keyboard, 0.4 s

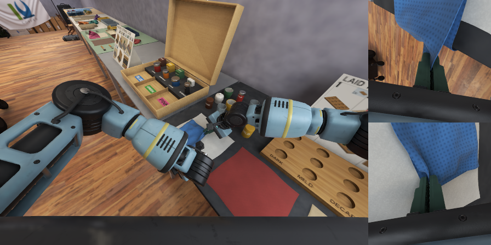R 113 498 377, -41 87 28, -55 -48 68, 3. L -54 493 224, -44 76 47, 48 64 -60, 2. Base. Head 0 49. Camera 1320, 0 75 66, 100 0 0

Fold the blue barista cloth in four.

R> z3 L> x2
